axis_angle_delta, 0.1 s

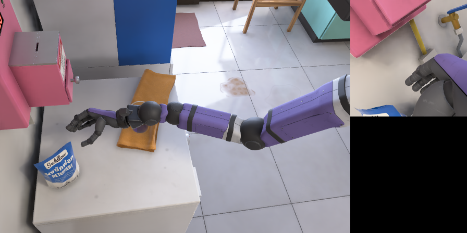R 696 -173 192, 76 55 -35, 58 -81 -1, 60, tips 15 10 122, 21 85 123, 4 85 123, -13 86 120, -27 87 105. Base. Camera 544 344 1009, -16 -56 -81, -98 15 9

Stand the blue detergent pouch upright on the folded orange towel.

position: 1.8 1.4 -1.1; gripper: 6.0; thumb: 0.0 0.0 0.0; index: 0.0 0.0 0.0; little: 0.0 0.0 0.0
base: 0.0 0.0 0.0
